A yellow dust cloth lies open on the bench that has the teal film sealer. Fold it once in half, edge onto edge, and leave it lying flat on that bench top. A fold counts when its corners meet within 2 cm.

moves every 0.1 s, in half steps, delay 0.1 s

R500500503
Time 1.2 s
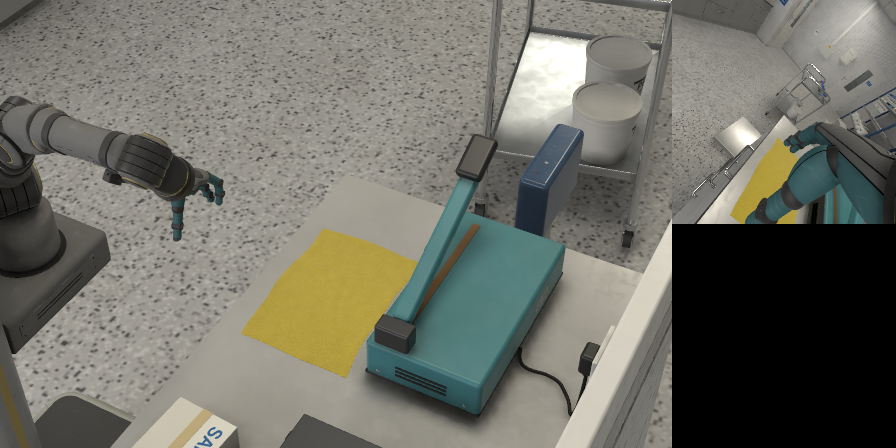C541 R441785578500600500549500587081t513490603i518589604m503590605e372759601

Rm500499500
Ri498500500m500484499
Ri496500500m500463488
Ri496500500m501452468
Ri497500500m502462462
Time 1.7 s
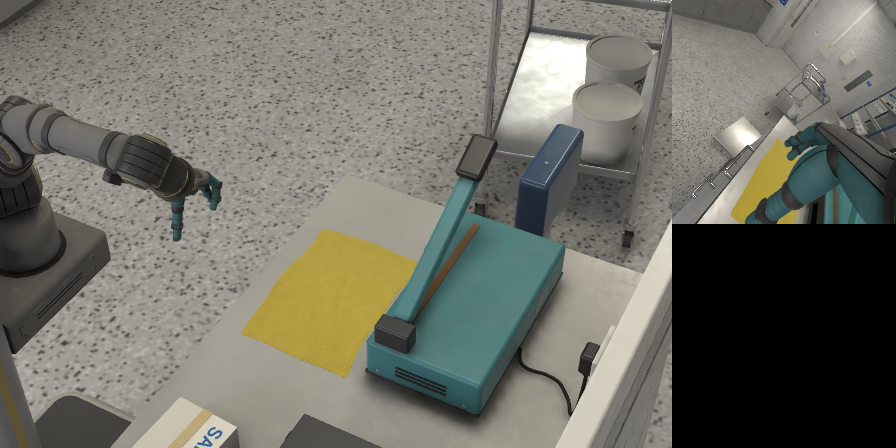C541 R441785578500600500549500587075t513490603i515589604m503564600e372759601

Rm502482471
hold
Rm500498494
Rm500500496
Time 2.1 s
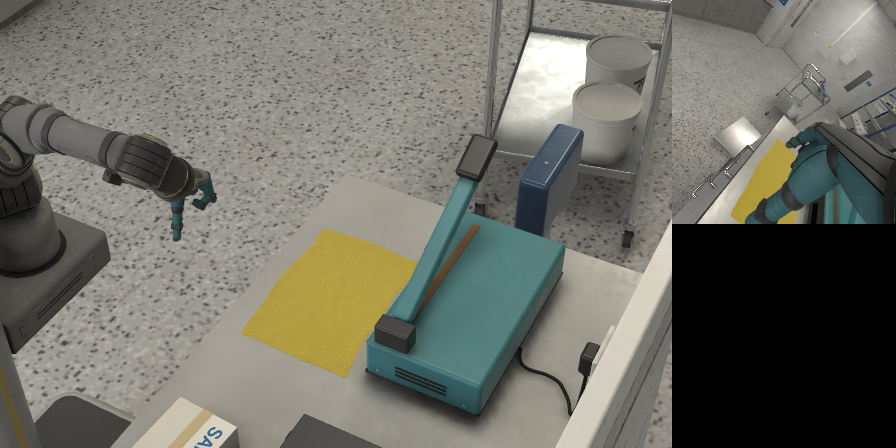C541 R441785578500600500549500587061t513489603i513589604m505537567e372759601

R504506501500504500500t500506501i499495501m500500497
R511518500500512500500t500511501i499489501
R520534496500522500500t500512501i500488501
R525546493500530500500t500513500i500487500
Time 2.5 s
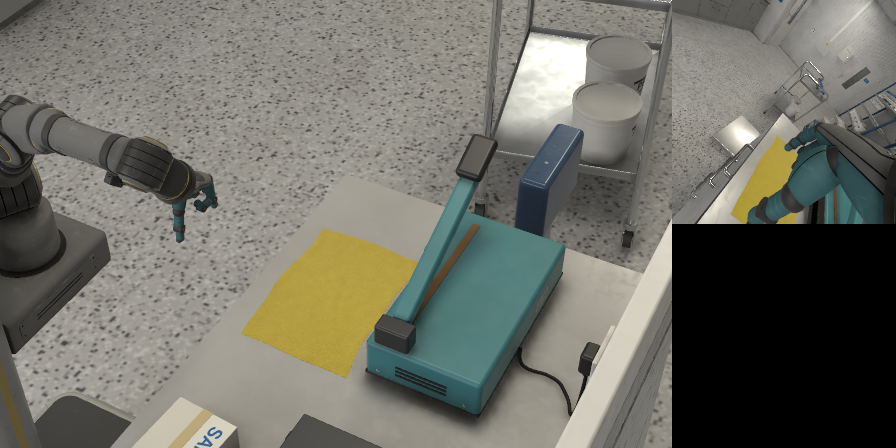C541 R442787578500600500553500585050t513497604i512581605m505537563e371759601

R528556493499534499500t500512500i500488500
R529560492500536497500t500513500i500488500
R529562492500538497500t500513500i500488500
R532562492501538499500t500502500i500498500
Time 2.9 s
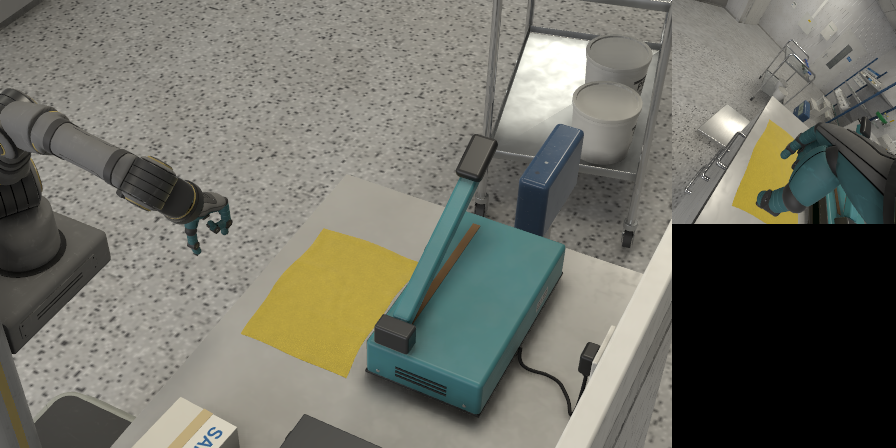C541 R446797576501600501569499573028t513511605i513567605m505537563e370757603

R532562492500538500500t500505499i500495499m500500498
R532562492499538499500t500500499i500496500m500500499
R532562492500538497500t500503500
R529562492500540497500t500503500m500500501
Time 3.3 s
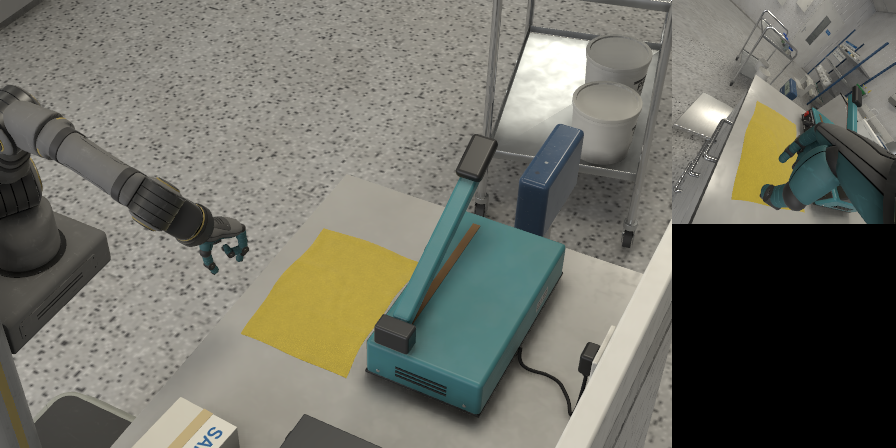C541 R452808574501600501583499555020t513516604i513561605m505537561e369756604

R528556493501536499500t500501500i500499500
R524548495499530499500t500505500i500495499m500500499
R520536496499524499500t500501500i500499500m500500501
R515528498499518499500t500502500i500497500m499500500
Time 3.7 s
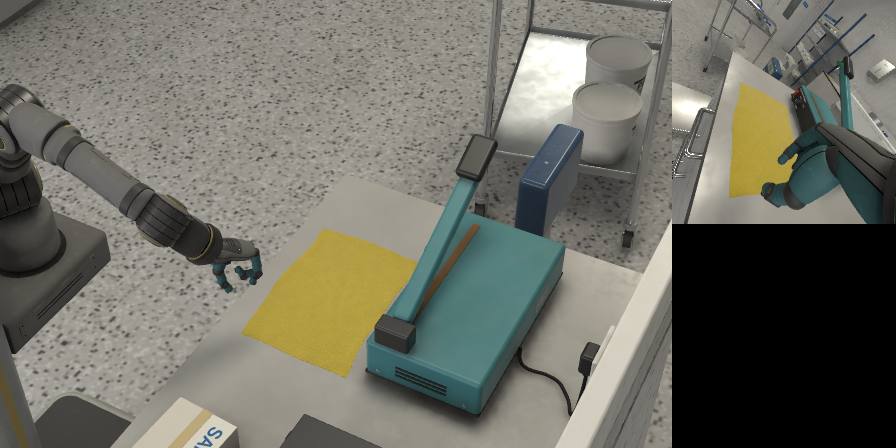C541 R456817573502600501592498538017t513518604i513559605m505537562e370756605

R511516500t500506499i501495499m500500499
R506508500500506500500t500500501i500502500m500500501
R501502501500502500500m500500501
Rm500500501
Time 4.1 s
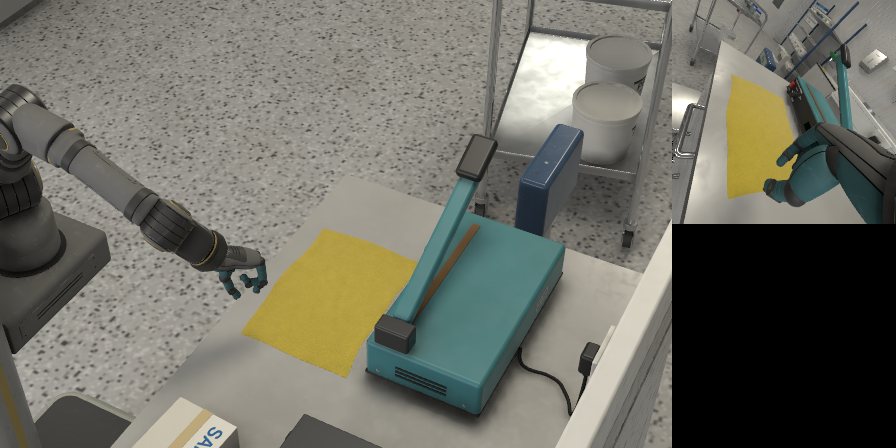C541 R458821572502600501595497530012t513522604i513556605m505537562e371756605

Rt500499500
hold
hold
hold
R502498504
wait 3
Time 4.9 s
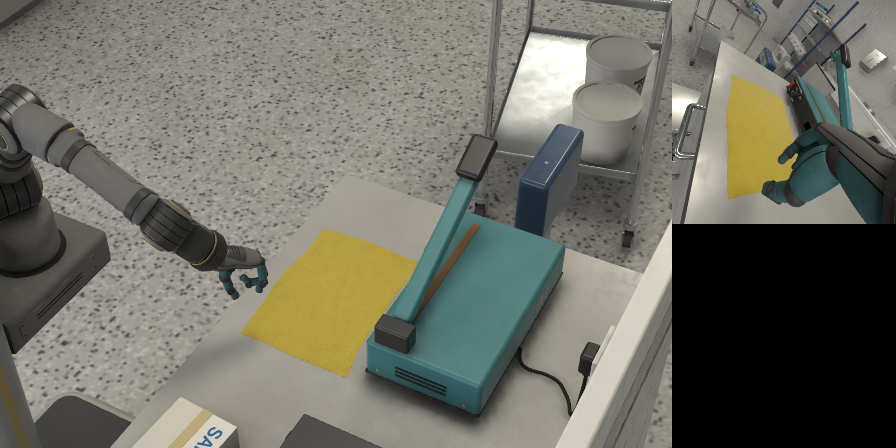C541 R458820573503600501595497530016t513520605i513559605m505537563e371756605

R502524504
R505550507
R506572508
R509574508
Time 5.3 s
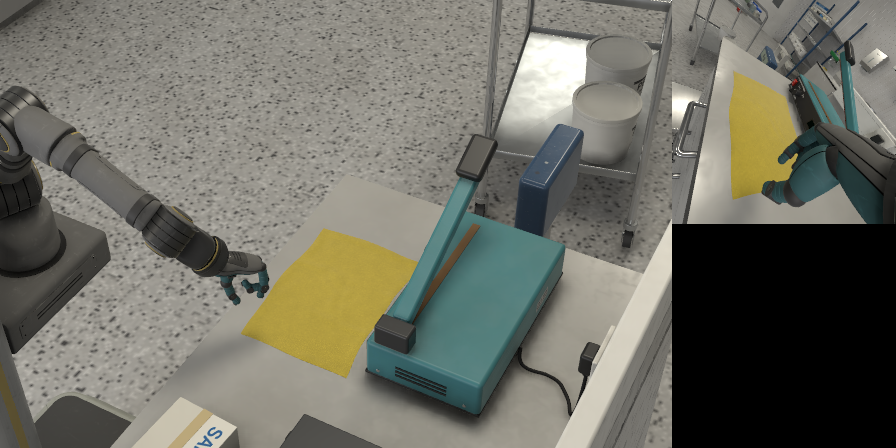C541 R459826573503600501595497530016t513520605i513559605m505537563e371757605

R506564508
R505548507
R503528506
hold
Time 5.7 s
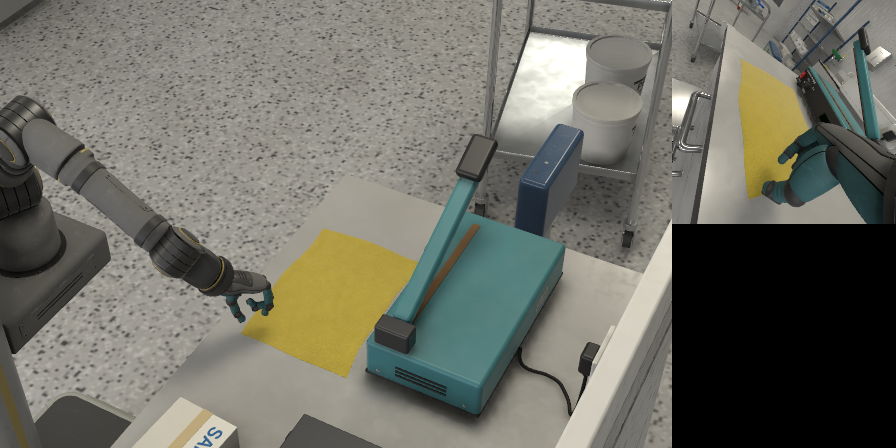C541 R460836574502600501595497530016t513520605i513559605m505537563e373759602

hold
hold
R500512503
R501522501
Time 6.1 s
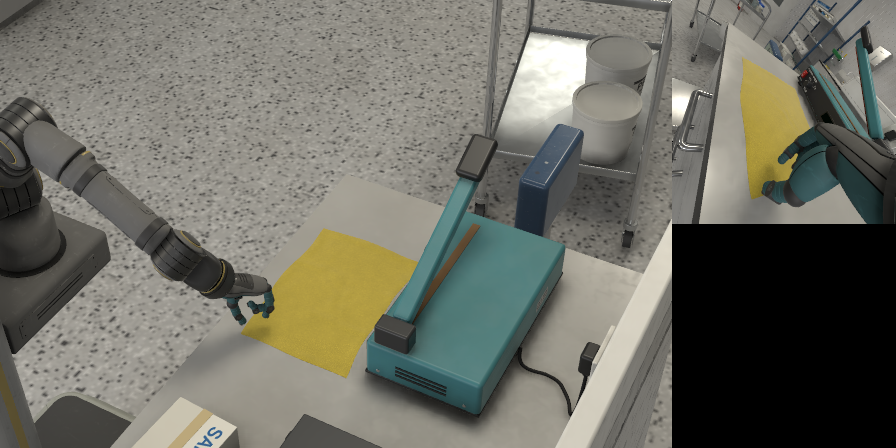C541 R460837574503600501595497530016t513520605i513559605m505537563e374760601

R501528501
R500524503
R500518503
R500514503
